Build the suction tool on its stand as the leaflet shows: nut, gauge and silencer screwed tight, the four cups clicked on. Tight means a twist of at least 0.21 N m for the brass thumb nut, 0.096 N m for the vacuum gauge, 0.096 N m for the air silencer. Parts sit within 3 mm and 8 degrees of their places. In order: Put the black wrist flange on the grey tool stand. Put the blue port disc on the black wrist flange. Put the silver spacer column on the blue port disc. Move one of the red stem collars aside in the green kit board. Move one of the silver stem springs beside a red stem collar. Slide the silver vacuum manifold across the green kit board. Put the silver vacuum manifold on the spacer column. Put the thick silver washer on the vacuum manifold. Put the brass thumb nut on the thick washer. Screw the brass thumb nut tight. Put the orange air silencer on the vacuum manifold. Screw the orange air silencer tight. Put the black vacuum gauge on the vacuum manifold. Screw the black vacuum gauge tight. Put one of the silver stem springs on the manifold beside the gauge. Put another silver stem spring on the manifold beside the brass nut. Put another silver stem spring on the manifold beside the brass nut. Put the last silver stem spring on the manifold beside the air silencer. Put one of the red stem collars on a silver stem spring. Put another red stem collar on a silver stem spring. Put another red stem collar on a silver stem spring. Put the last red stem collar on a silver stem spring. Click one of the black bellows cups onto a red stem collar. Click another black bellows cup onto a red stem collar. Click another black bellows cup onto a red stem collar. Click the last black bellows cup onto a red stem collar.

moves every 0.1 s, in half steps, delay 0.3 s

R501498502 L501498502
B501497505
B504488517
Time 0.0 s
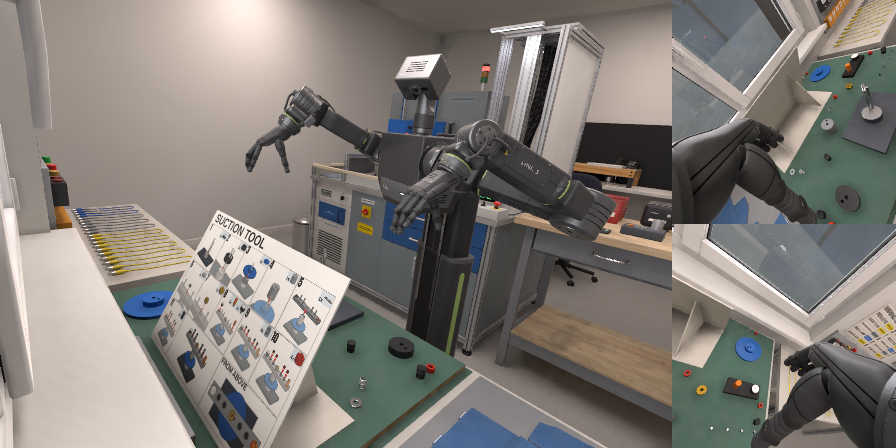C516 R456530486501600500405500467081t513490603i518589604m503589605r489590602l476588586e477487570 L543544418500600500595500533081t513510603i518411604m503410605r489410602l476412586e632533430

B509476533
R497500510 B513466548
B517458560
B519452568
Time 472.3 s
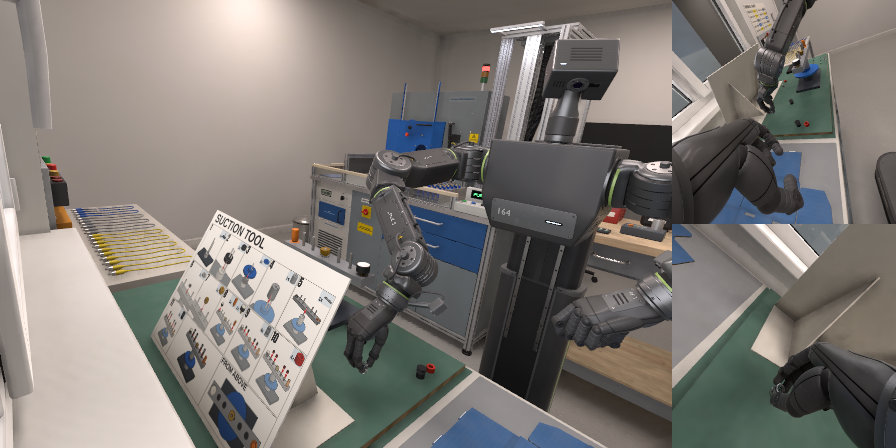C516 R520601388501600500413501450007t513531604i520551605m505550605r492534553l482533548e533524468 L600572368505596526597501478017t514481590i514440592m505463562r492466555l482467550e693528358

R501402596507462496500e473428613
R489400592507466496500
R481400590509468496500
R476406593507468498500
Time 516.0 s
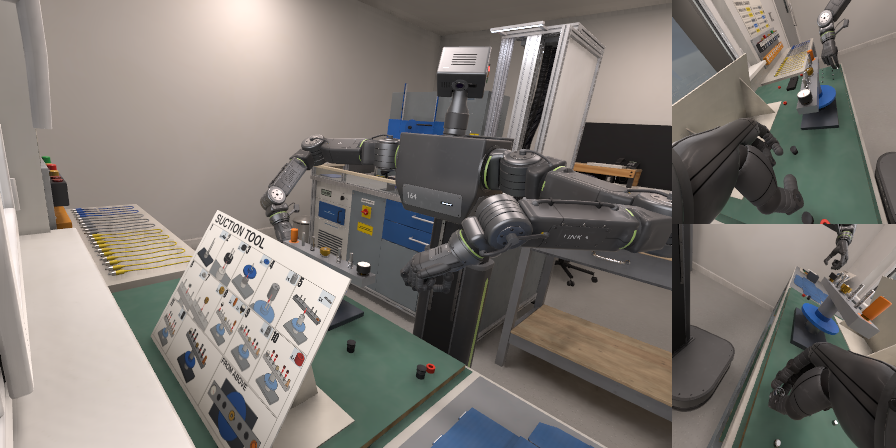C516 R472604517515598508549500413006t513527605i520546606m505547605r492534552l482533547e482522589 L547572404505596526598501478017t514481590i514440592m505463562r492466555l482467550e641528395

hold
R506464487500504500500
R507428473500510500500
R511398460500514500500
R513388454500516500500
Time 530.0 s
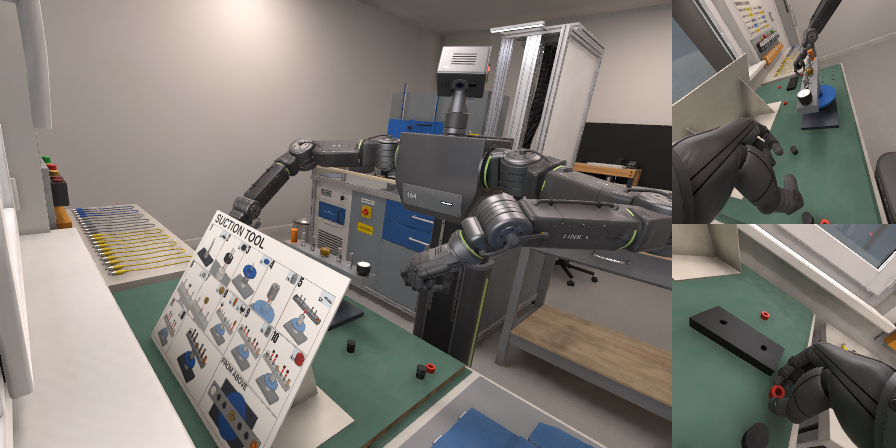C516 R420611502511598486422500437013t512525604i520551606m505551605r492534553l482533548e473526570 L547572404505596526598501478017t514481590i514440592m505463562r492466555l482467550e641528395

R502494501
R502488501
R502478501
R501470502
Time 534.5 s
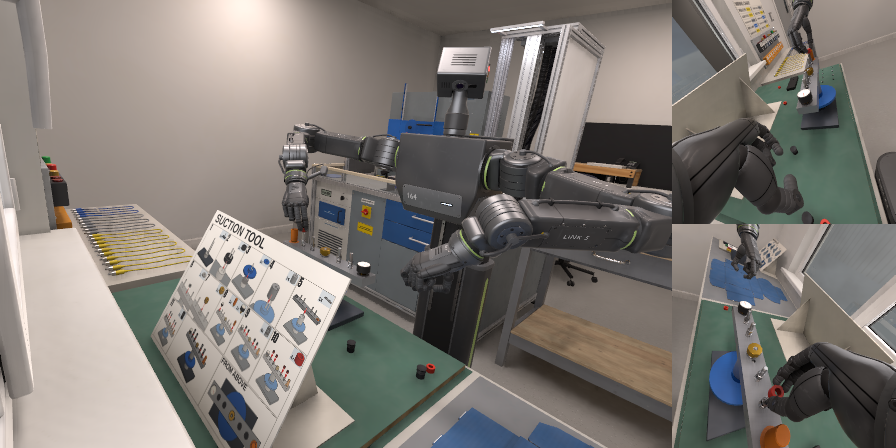C516 R482565474518598500499501400013t514526605i520551606m506551605r492535552l482533547e473511572 L547572404505596526598501478017t514481590i514440592m505463562r492466555l482467550e641528395

R501506502
R502504501
hold
hold
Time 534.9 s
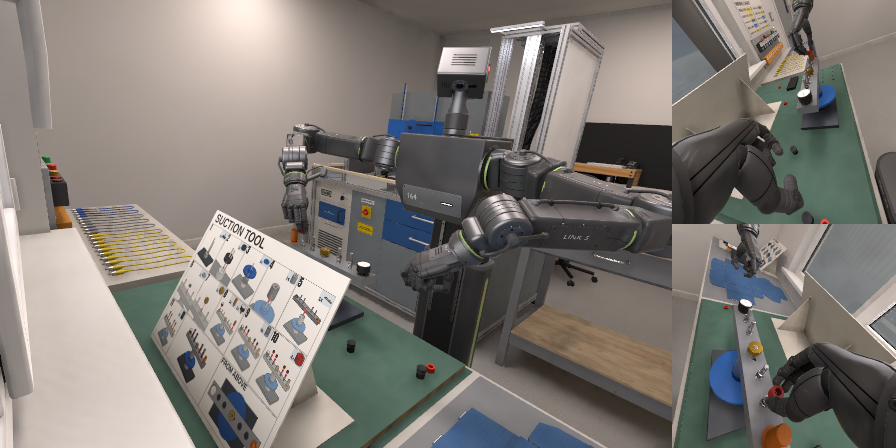C516 R482566474518598500499501400013t513526605i520551606m506551605r492535552l482533547e473512572 L547572404505596526598501478017t514481590i514440592m505463562r492466555l482467550e641528395

hold
R501504502
R501510502
R501514502
R501514502
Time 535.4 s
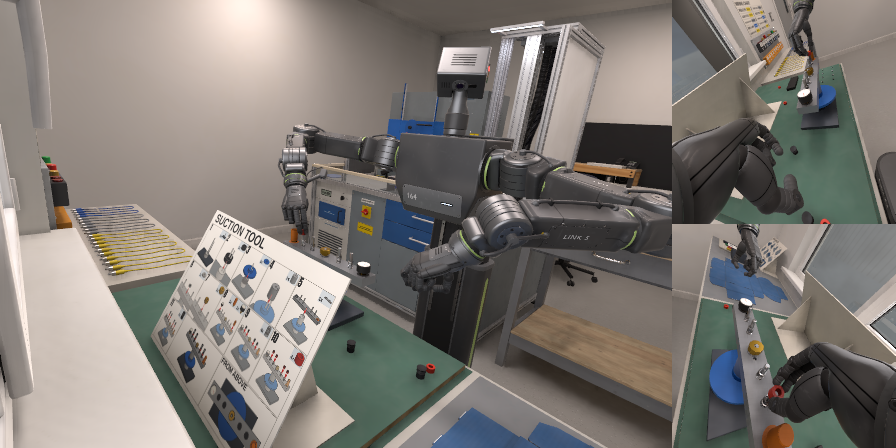C516 R482567474518598500499501400013t512526604i520551605m506551605r492535552l482533547e473512571 L547572404505596526598501478017t514481590i514440592m505463562r492466555l482467550e641528395

R501514502t502503499
R503512503t501503499i499497499
hold
Rt500503499
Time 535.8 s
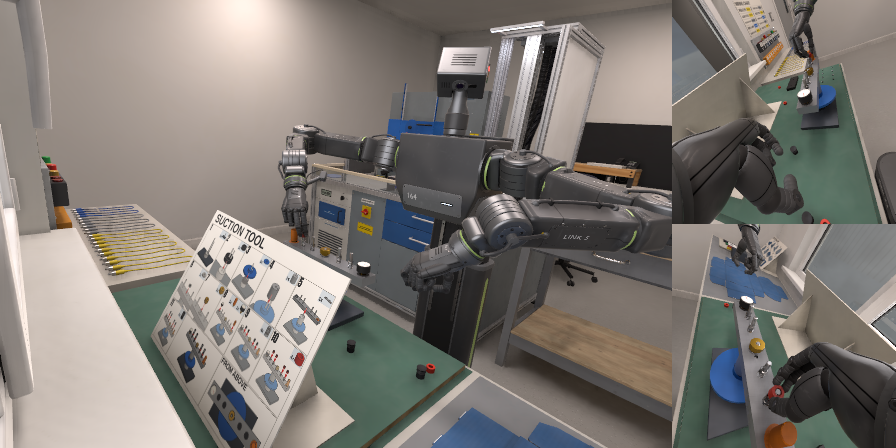C516 R482568474518598500499501400013t512526604i520551605m506551605r492535552l482533547e473513571 L547572404505596526598501478017t514481590i514440592m505463562r492466555l482467550e641528395

R502500501
hold
hold
hold
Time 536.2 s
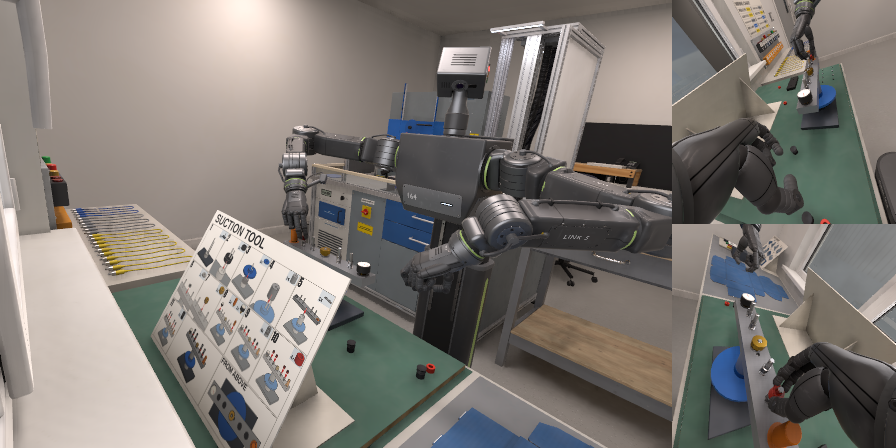C516 R482570475518598500499501400012t513526604i520550605m506551605r492535552l482533547e473513571 L547572404505596526598501478017t514481590i514440592m505463562r492466555l482467550e641528395

Rt500502500i500499500
Rt500501500i500501500m500499500
Rt500499500m500501500
Rt500498500i500502500m500502500
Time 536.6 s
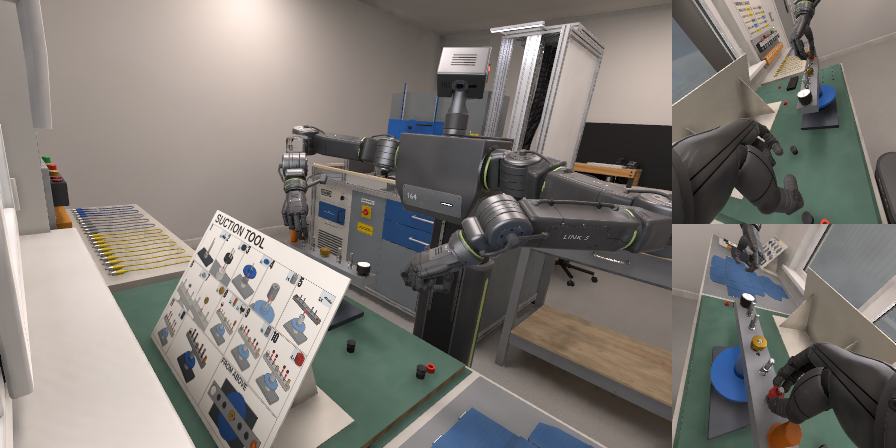C516 R482570474518598500499501400012t512526604i520550605m506551605r492535552l482533547e473513571 L547572404505596526598501478017t514481590i514440592m505463562r492466555l482467550e641528395

Rt500497500i500502500m500503500
Rt500497500i500503500m500504500
Rt500497500i500506500m500506500r500500501l500500501
Rr500499502
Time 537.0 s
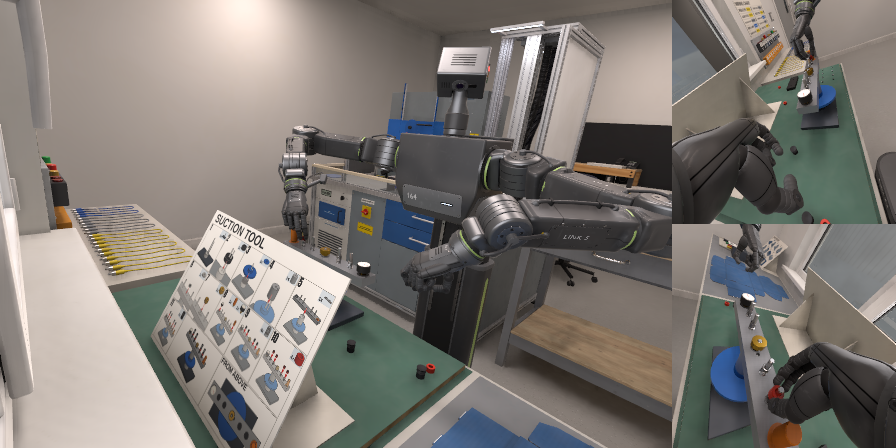C516 R482570474518598500499501400014t512525604i520551605m506551605r492535552l482533547e473513571 L547572404505596526598501478017t514481590i514440592m505463562r492466555l482467550e641528395

Rr500499503l500499502
Rl500500501
Rl500500501
Rl500500501
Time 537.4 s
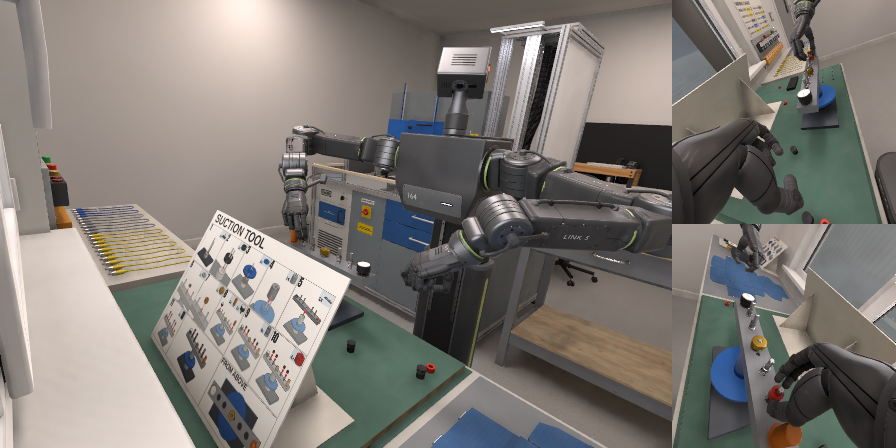C516 R482570474518598500499501400023t512521604i520557605m506557605r492535553l482533548e473513571 L547572404505596526598501478017t514481590i514440592m505463562r492466555l482467550e641528395

Rr499500501
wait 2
R499476502t501499500i500501500m500501500
R491456502499504502500
R461442498501514504500i500501500e503478505
R426448496500524506500t500499500e502476501
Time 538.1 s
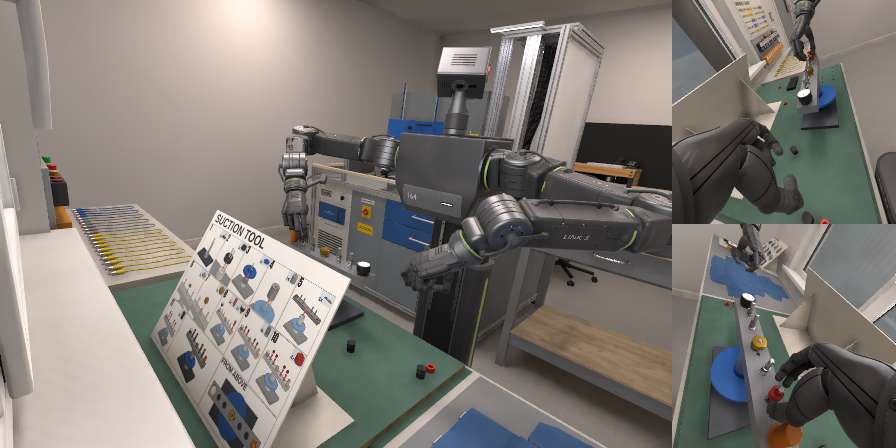C516 R482570474518598500499501400025t512520604i520558605m506558605r491534555l482533550e473513571 L547572404505596526598501478017t514481590i514440592m505463562r492466555l482467550e641528395

R392466491499532510500
R375488488499536512500
R371518485495534511500
R374542484493532511500
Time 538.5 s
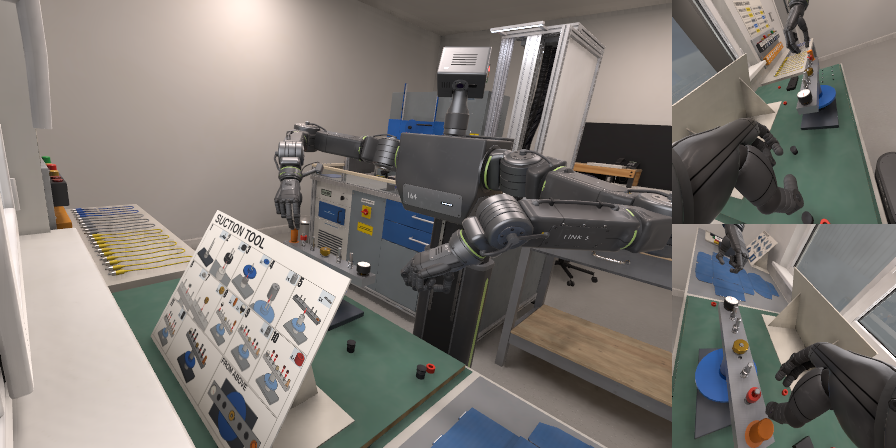C516 R477563474516599500493501400027t513519604i520559605m506559605r491534555l482533550e473511572 L548572404505596526598501478017t514481590i514440592m505463562r492466555l482467550e641528395

R380562484493530511500
R384570485495530511500
R389576482499532510500e484516439
R392580478504532507500
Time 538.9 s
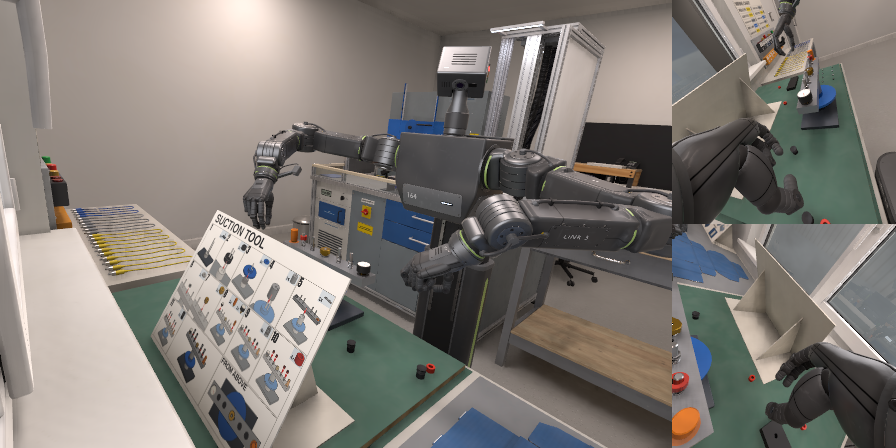C516 R454565471510599494472497404028t513519604i520559605m506559605r491534555l482533550e472511569 L547572404505596526598501478017t514481590i514440592m505463562r492466555l482467550e641528395

R390582476507532506500
R387584475509532507500
R387584475509534507500
R390580476509532507500
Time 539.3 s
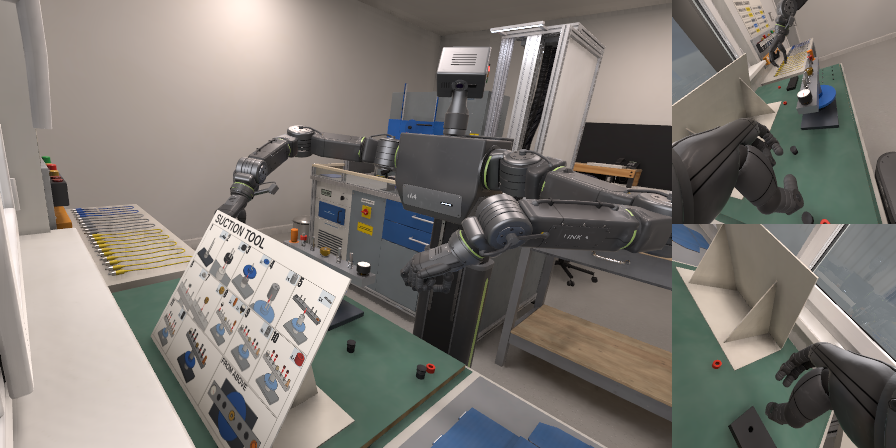C516 R435577468505600493456497410028t513519604i520559605m506559605r491534555l482533550e470514560 L547572404505596526598501478017t514481590i514440592m505463562r492466555l482467550e641528395

R410572481509528507500
R431560487507522506500
R460550493
R482540497
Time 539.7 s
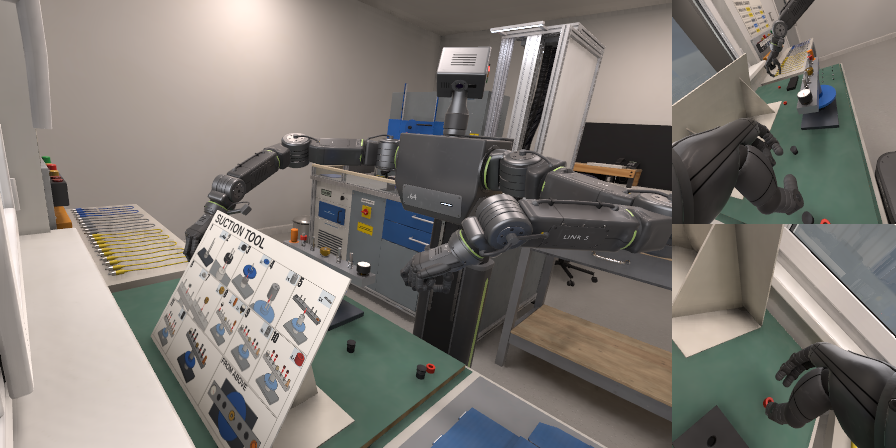C516 R416591464503600498441500420028t513519604i520559605m506559605r491534555l482533550e468521545 L547572404505596526598501478017t514481590i514440592m505463562r492466555l482467550e641528395

R496526501
hold
hold
hold
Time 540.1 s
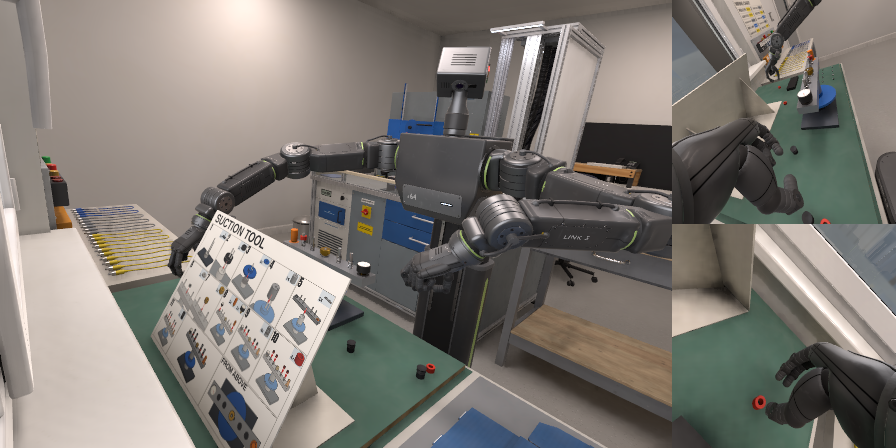C516 R409599463501600500435501424028t513519604i520559605m506559605r491534555l482533550e469528534 L547572404505596526598501478017t514481590i514440592m505463562r492466555l482467550e641528395

hold
R503516503
R503534505
R502546507
R503548505
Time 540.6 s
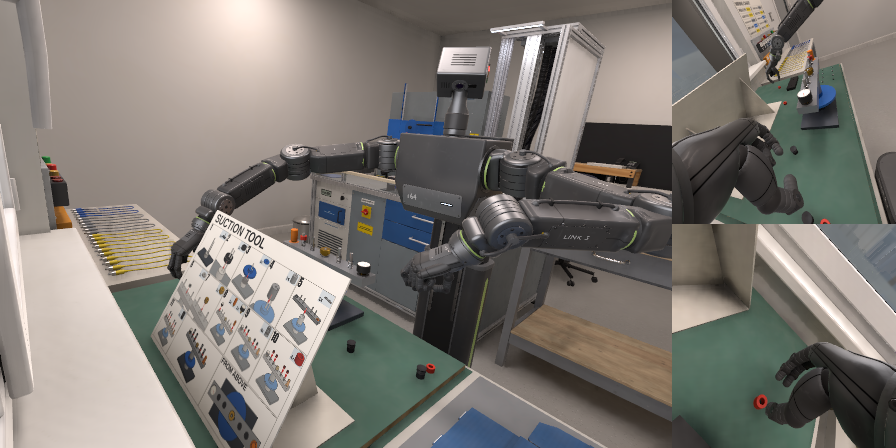C516 R409600463501600500435501424028t513519604i520559605m506559605r491534555l482533550e470529533 L548572404505596526598501478017t514481590i514440592m505463562r492466555l482467550e641528395

R501538502
R501528502
R501518502
R503514503
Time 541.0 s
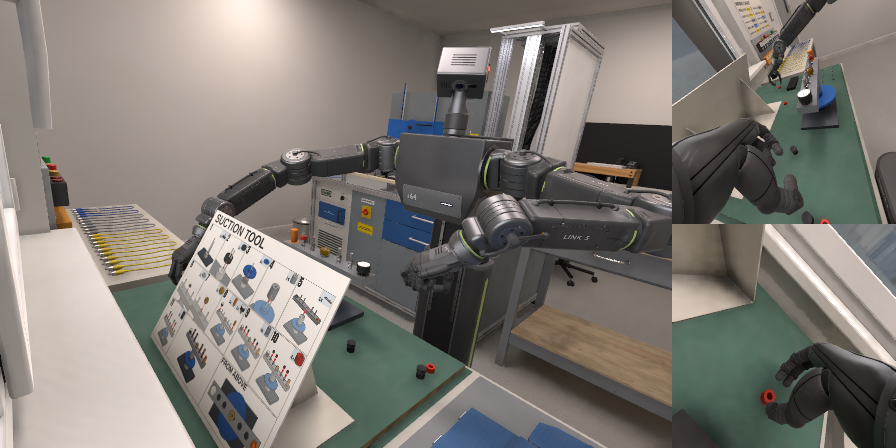C516 R409606463501600500435501424028t513519604i520559605m506559605r491534555l482533550e471533532 L547572404505596526598501478017t514481590i514440592m505463562r492466555l482467550e641528395

hold
hold
hold
hold
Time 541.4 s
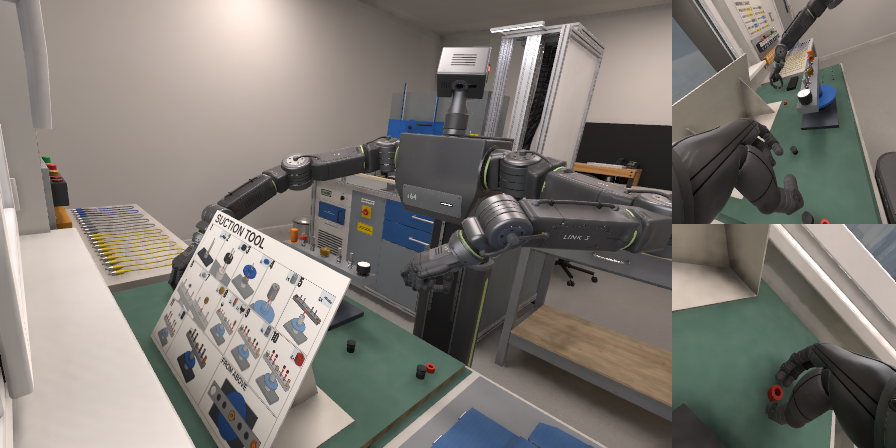C516 R409610463501600500435501424028t513519604i520559605m506559605r491534555l482533550e472536530 L547572404505596526598501478017t514481590i514440592m505463562r492466555l482467550e641528395

Rt500505500i500494500m500495500
Rt500510500
Rt500505500i500494500m500495500
Rt500504500i500494500m500495500
Ri500498500m500497500
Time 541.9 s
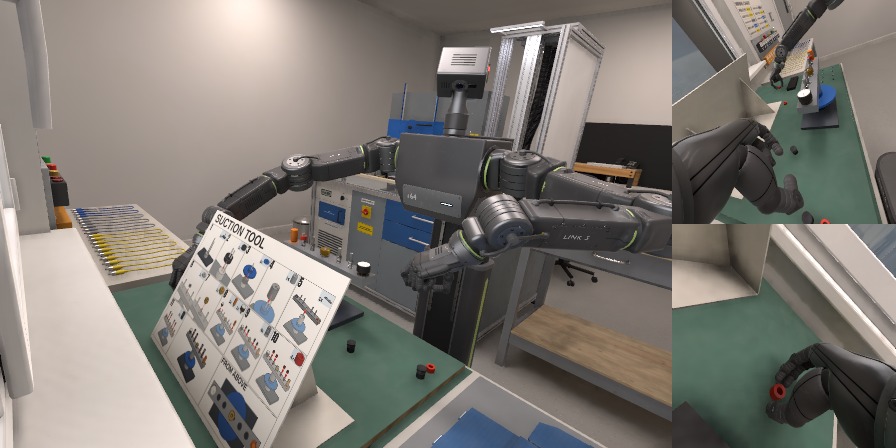C516 R409611463501600500435501424023t513521604i520557606m506557605r491534555l482533550e472537530 L548572404505596526598501478017t514481590i514440592m505463562r492466555l482467550e641528395

Rt500503499i500498499r500500499
Rt500504499r500500498l501500499
Rt500505499i499498499m500499499l501500498
Rm500498499r500500498
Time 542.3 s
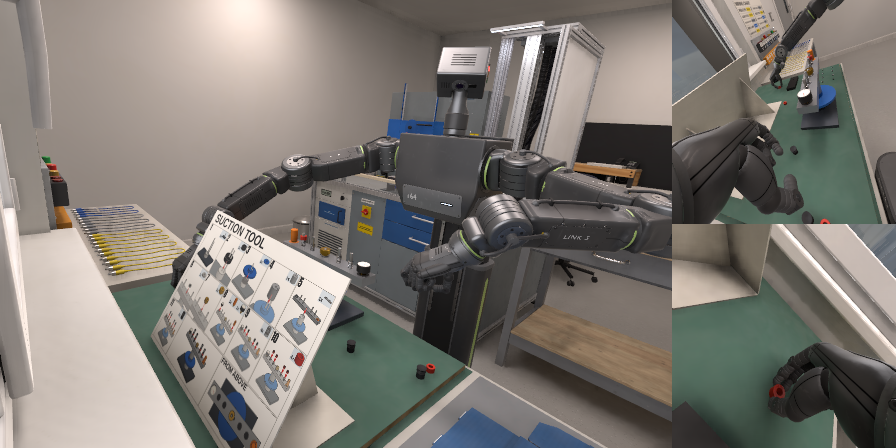C516 R409611463501600500435501424014t513526605i520551606m506552605r491534555l482533550e472537530 L547572404505596526598501478017t514481590i514440592m505463562r492466555l482467550e641528395

Rr500501498
Rt500503499l500501499
hold
hold
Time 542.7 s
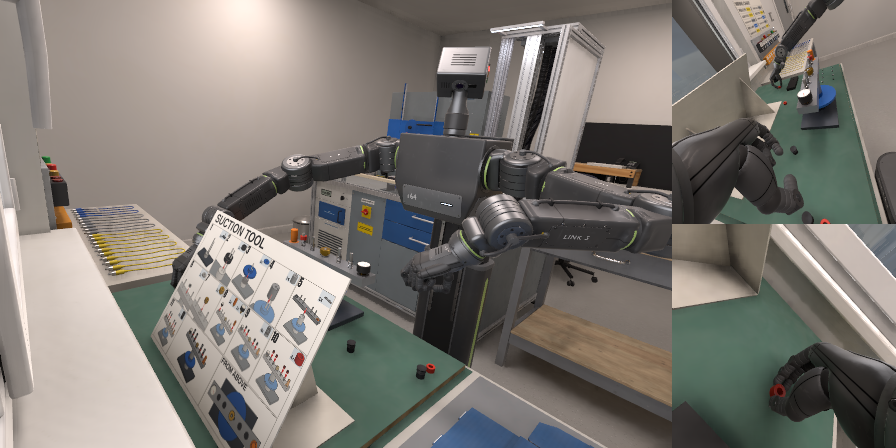C516 R409611463501600500435501424012t513527604i520552605m506552605r491534553l482533548e472537530 L547572404505596526598501478017t514481590i514440592m505463562r492466555l482467550e641528395

hold
R503494503
R503486503e498486499
R501476502
R501470502
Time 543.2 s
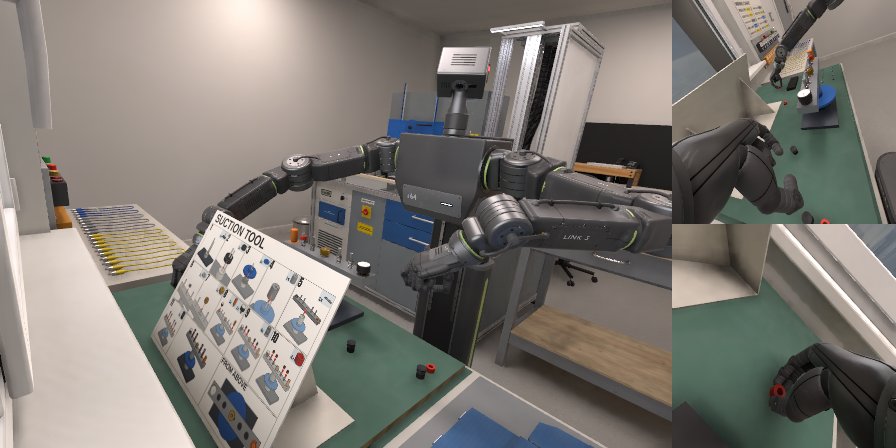C516 R409611463501600500435501424013t512527604i520551605m506552605r491535552l482534547e472537530 L547572404505596526598501478017t514481590i514440592m505463562r492466555l482467550e641528395

R501464502
R502462501
R501468502
R503480503
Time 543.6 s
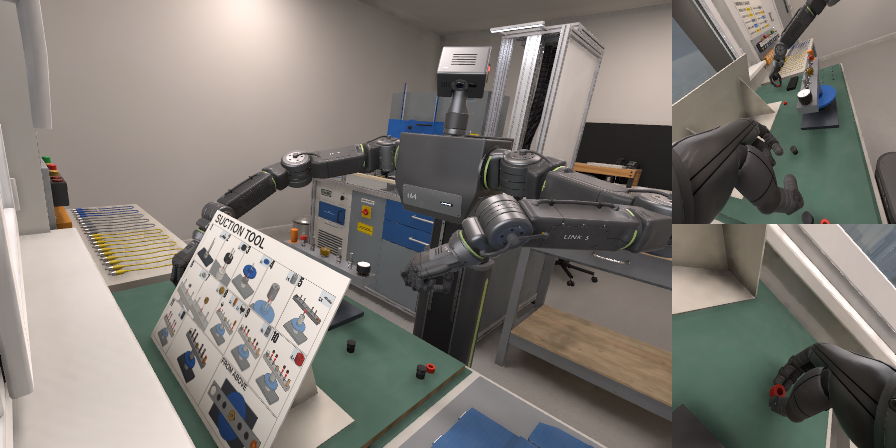C516 R409608463501600500435500424013t512527604i520551605m506552605r491535552l482534547e471534531 L547572404505596526598501478017t514481590i514440592m505463562r492466555l482467550e641528395

hold
hold
hold
R536470504500488500500
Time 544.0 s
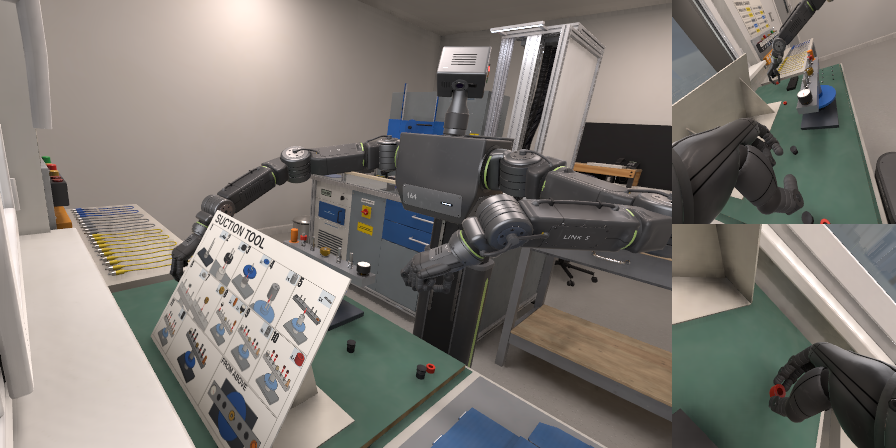C516 R409603463501600500435500424012t512527604i520551605m506552605r491535552l482534547e470531532 L548572404505596526598501478017t514481590i514440592m505463562r492466555l482467550e641528395

R572444509498474499500
R602422514498464501500
R614416515498460499500e493434587
R618414510498460499500
R617414503499462498500
